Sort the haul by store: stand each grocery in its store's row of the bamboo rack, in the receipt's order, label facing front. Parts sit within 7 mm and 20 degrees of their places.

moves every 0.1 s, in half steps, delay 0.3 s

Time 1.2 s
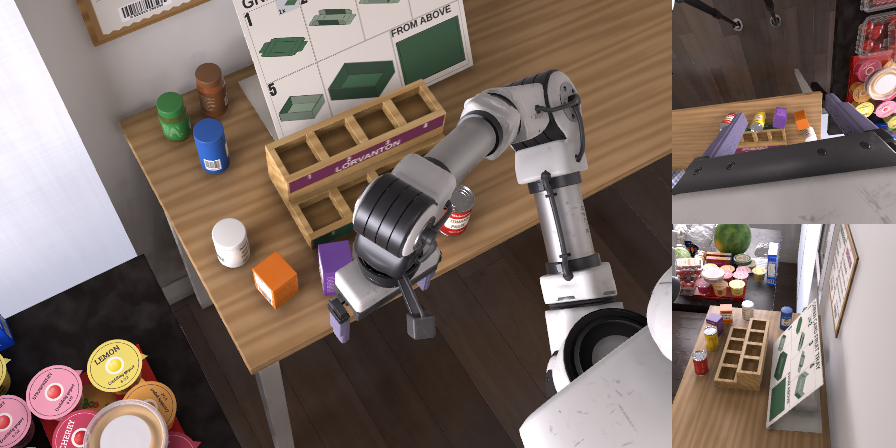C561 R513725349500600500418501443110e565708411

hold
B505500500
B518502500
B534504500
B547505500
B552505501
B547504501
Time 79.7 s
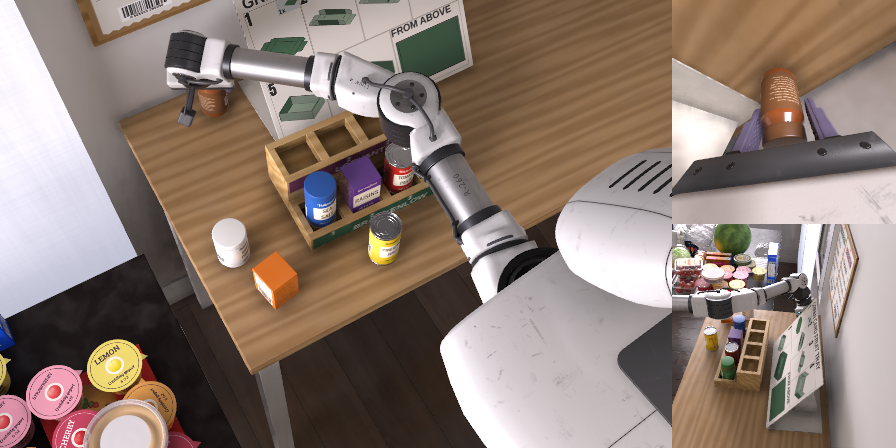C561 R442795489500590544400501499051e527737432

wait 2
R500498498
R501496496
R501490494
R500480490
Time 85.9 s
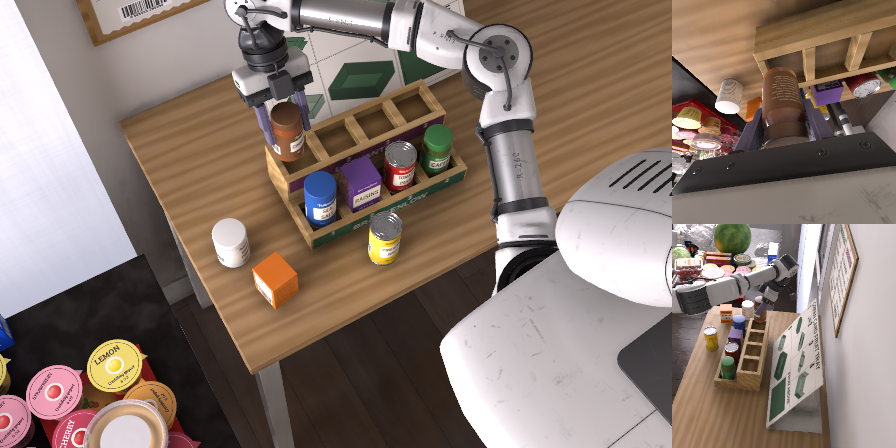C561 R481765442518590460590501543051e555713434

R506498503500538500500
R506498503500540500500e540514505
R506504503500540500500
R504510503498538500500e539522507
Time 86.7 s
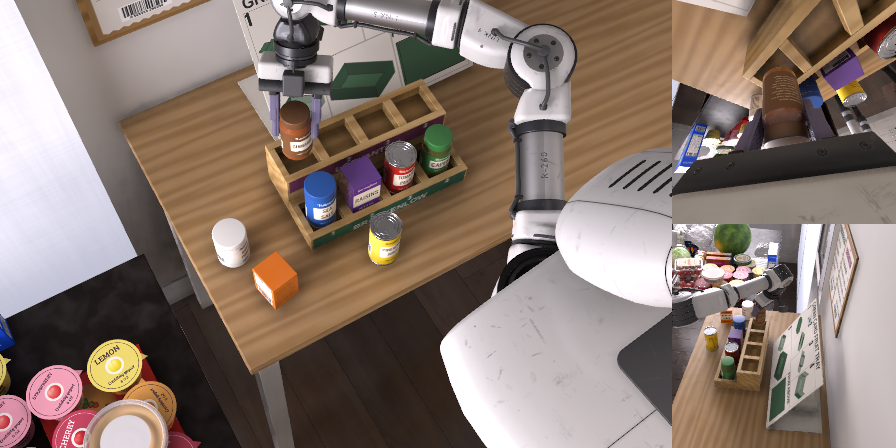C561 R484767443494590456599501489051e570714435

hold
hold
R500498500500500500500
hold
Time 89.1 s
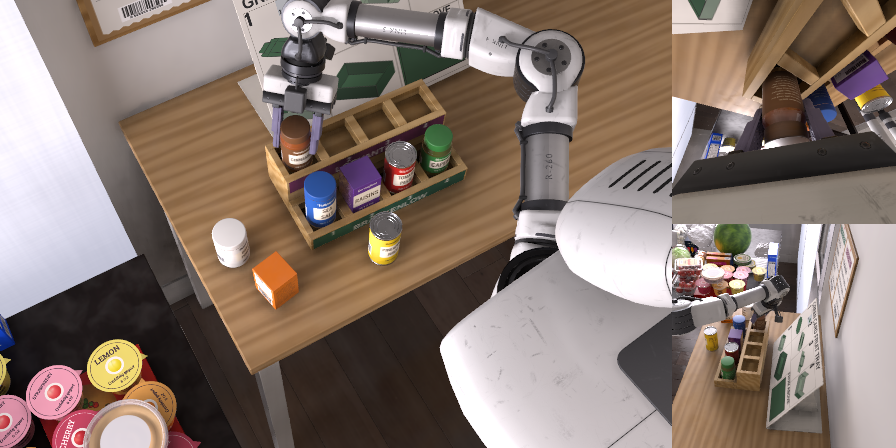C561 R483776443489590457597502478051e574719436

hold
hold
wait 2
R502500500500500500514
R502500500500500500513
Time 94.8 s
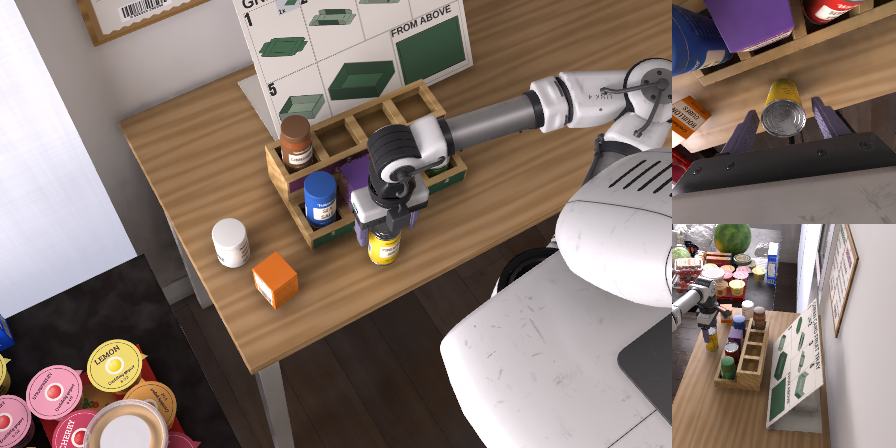C561 R521790410500600500592500538074e609721426

hold
hold
R500500500500500500495
hold
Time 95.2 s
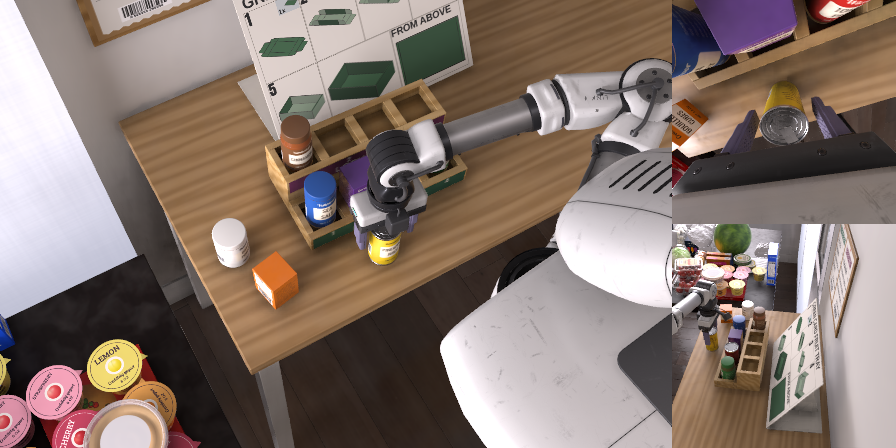C561 R520793410500600500592500538074e608722426

hold
R500500500500500500495
R500500500500500500495
R500500500500500500495
R500500500500500500495
R500500500500500500495
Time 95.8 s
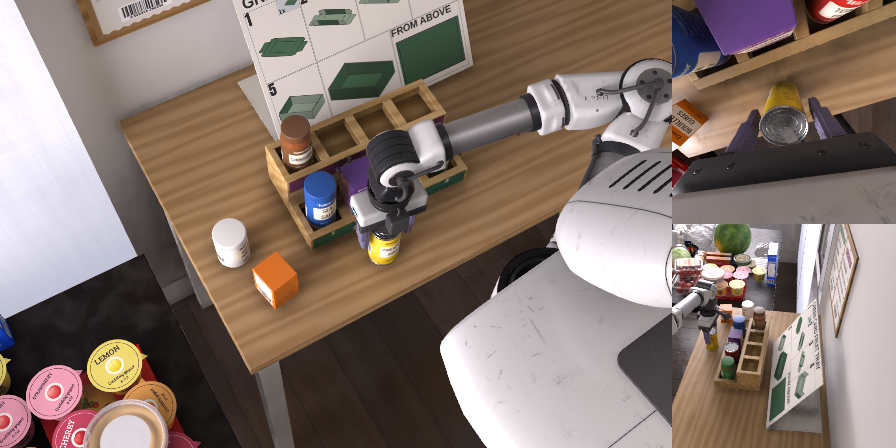C561 R520793410500600500592500538066e608722426

R500500500500500500495
R500500500500500500495
R500500500500500500495
R500500500500500500495
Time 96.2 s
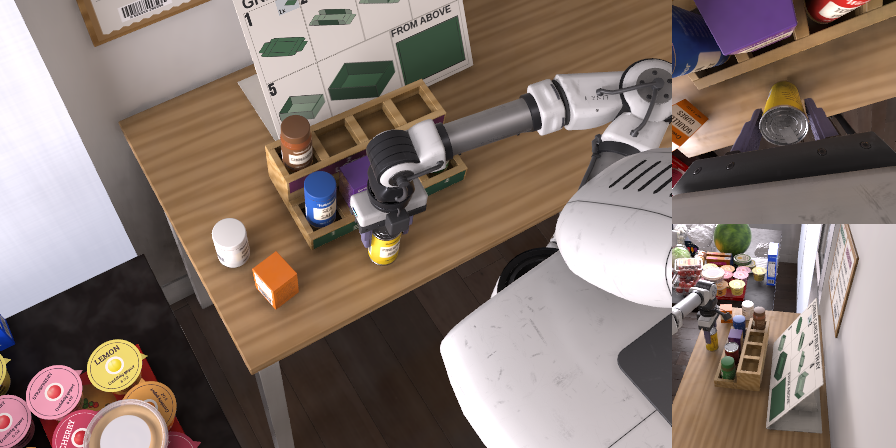C561 R520793410500600500592500538056e608722426

hold
R500500500500500500495
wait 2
R500498500
R500492500
R502478500
R502460498500502500500
R502444498
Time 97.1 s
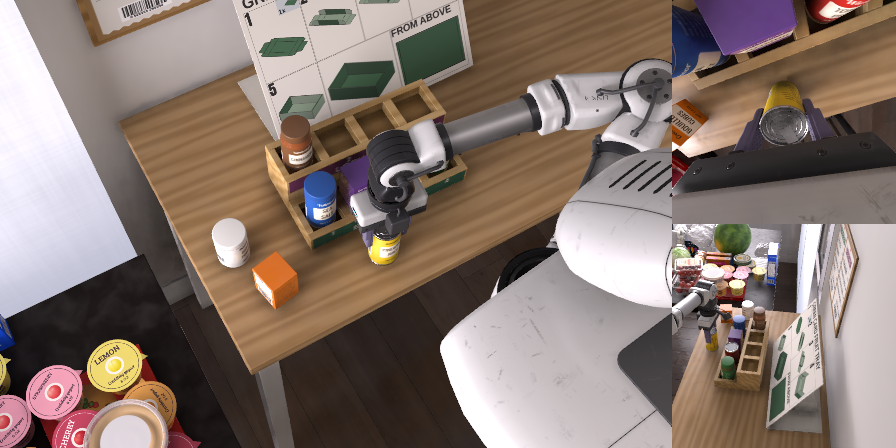C561 R520793410499600500592501538051e608722426

R500434500
R500432500
R498434500500502500500
R498432502
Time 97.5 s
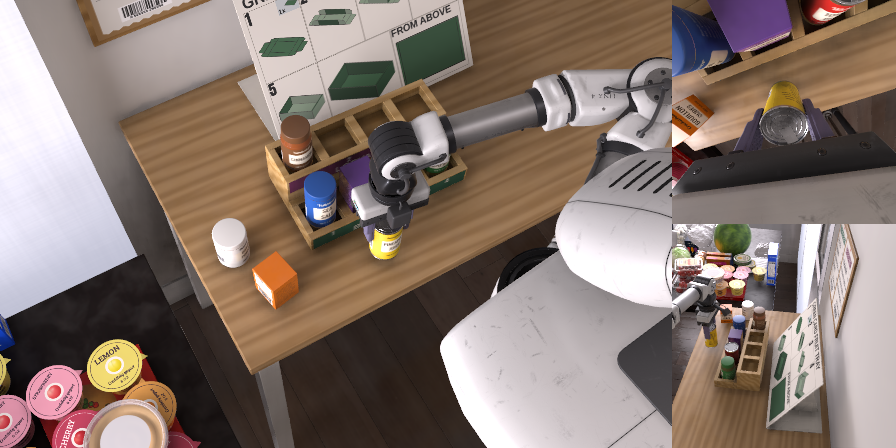C561 R521786410499600500593501537051e609719424

R497430504
R494438511
R492452521500502500500
R485472538500504500500
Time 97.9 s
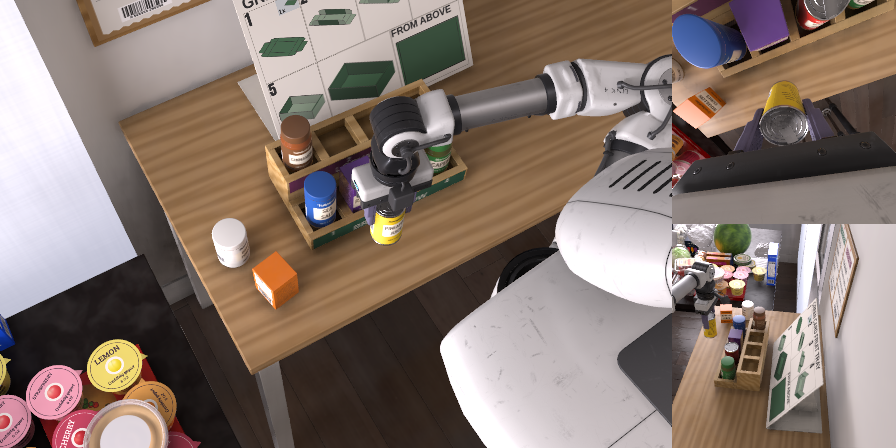C561 R520772410499600500593501536051e610713422

R477488549500504500500
R474496558500504500500
R473498562500504500500e474510520
R473498564500504500500
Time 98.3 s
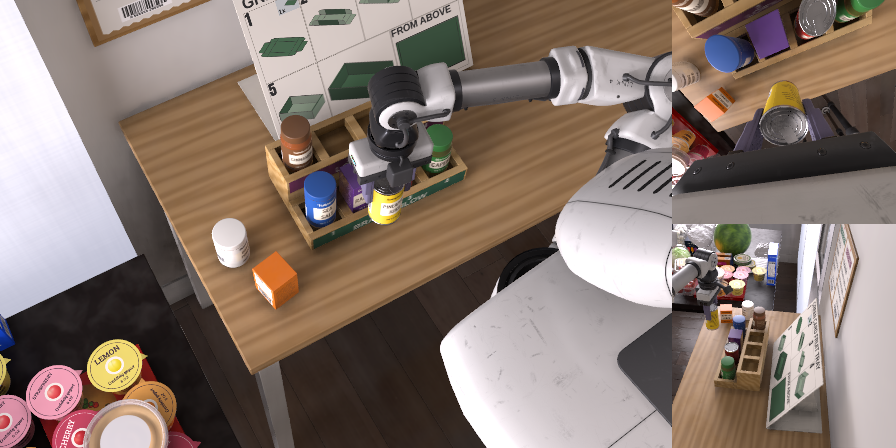C561 R519762414499600500594501535051e609710421

R471500564500504500500
R471498564502504500500
R473498562502504500500
R473498562502506500500
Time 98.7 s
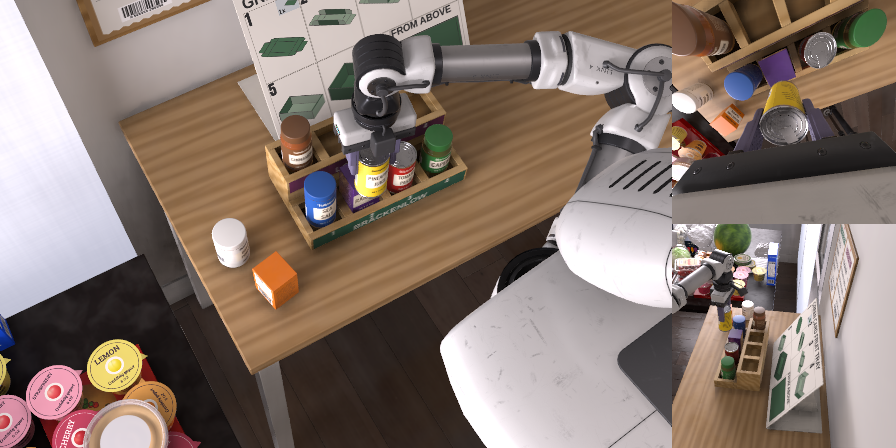C561 R513761427500600499595501533051e603711425

R471500562
R471500562500504500500
R476500559500504500500
R480506547502504502500
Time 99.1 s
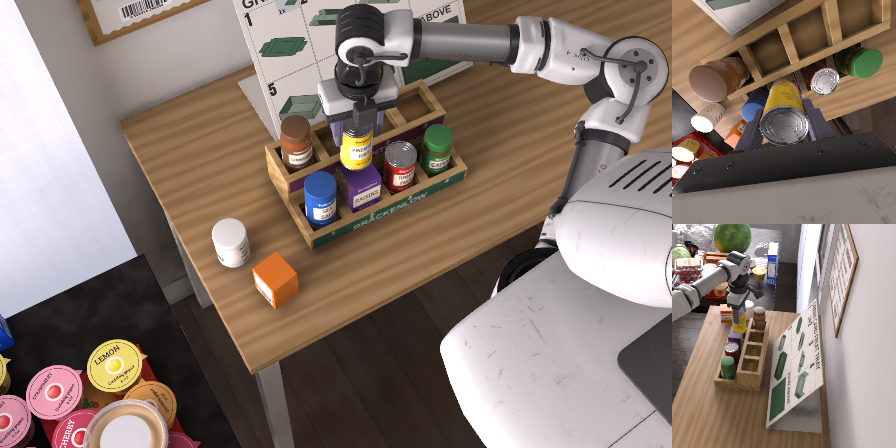C561 R508761440500600500596500529051e597712428

R484516532
R491522515
R497520504
R500514500
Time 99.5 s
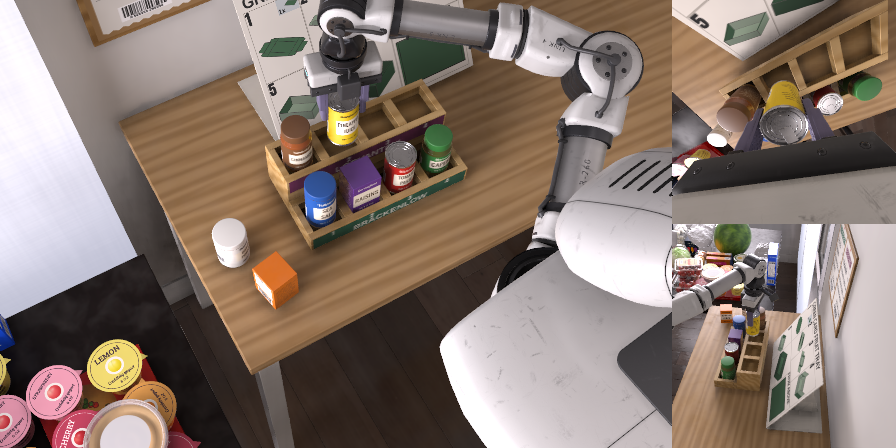C561 R502762452499600499596501527051e590713431

hold
hold
hold
hold
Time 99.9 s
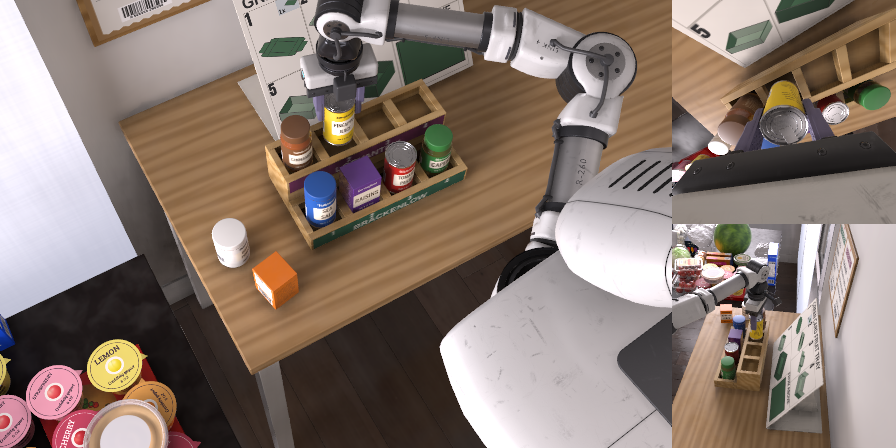C561 R501766454499600500596501527051e589715432

hold
R500500500
R500504500
R500508500
R500508502
R500510502
R500510500
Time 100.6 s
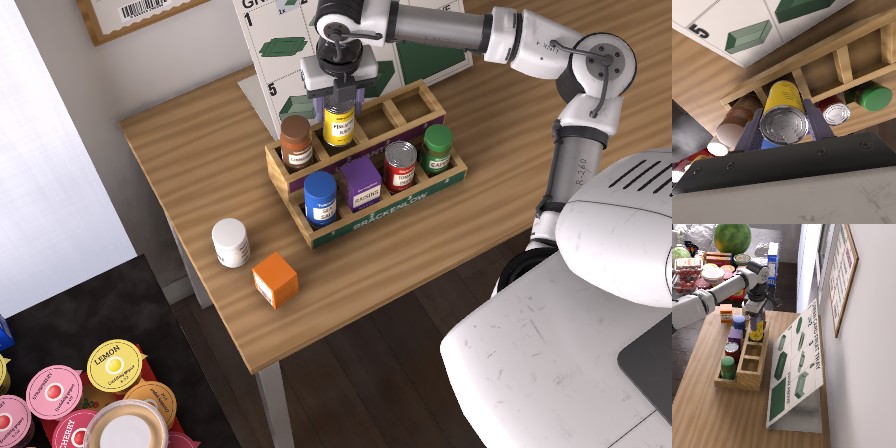C561 R501767454499600500596501527051e589715432

R500512500
R500510500
R498510500
R498510500
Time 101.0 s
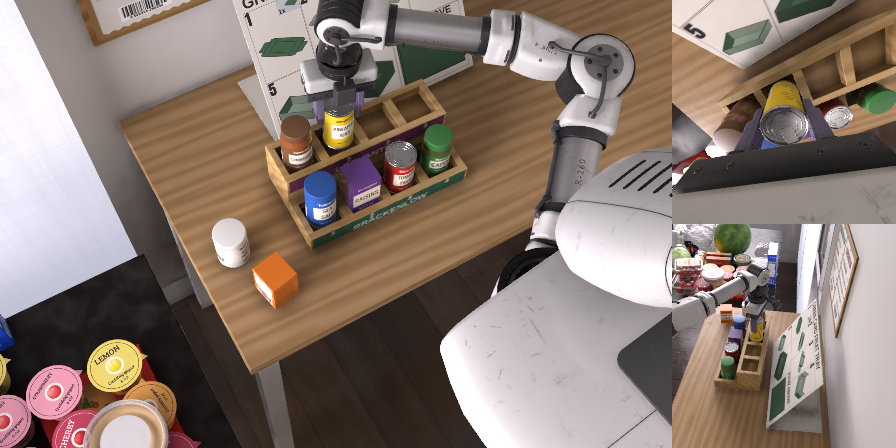C561 R501769454499600500596501527051e589716433

R500512500
R500512500
R500510502
R500510500
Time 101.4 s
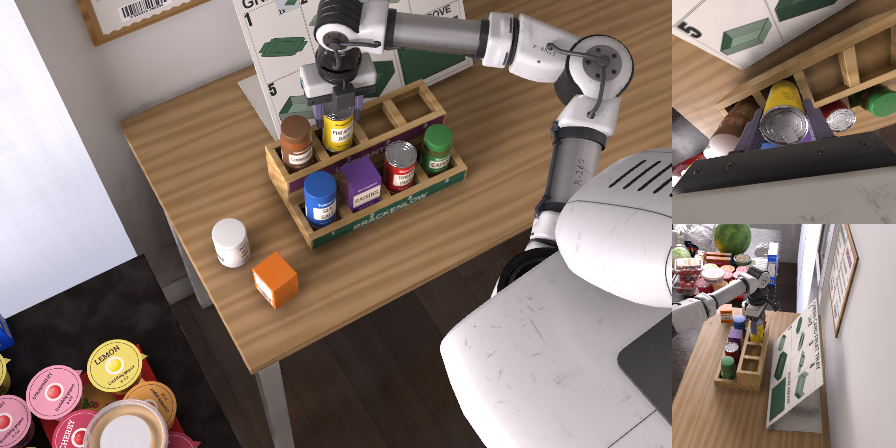C561 R501772454499600500596501527051e589717433

R500508500
R500498500
hold
hold
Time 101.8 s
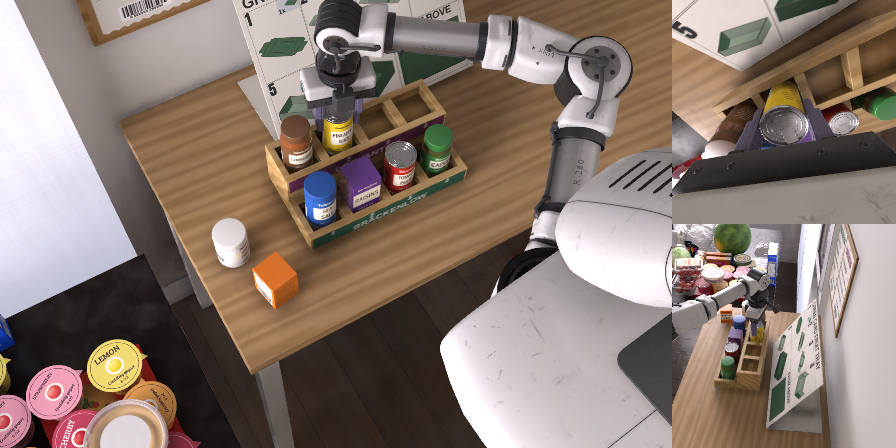C561 R501774454499600500596501527051e589718433

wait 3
R500500500500500500514
R500500500500500500507
hold
hold
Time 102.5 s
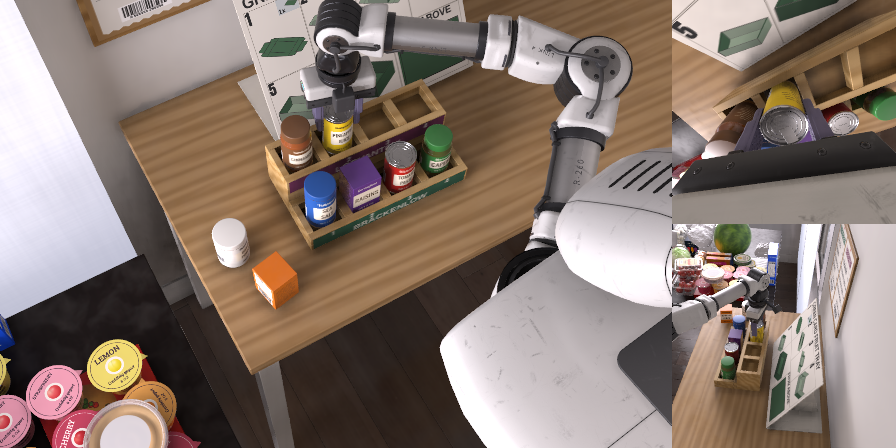C561 R501774454499600500596501527051e589718433

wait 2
R500498498
R500494498
R502482500
R502470502
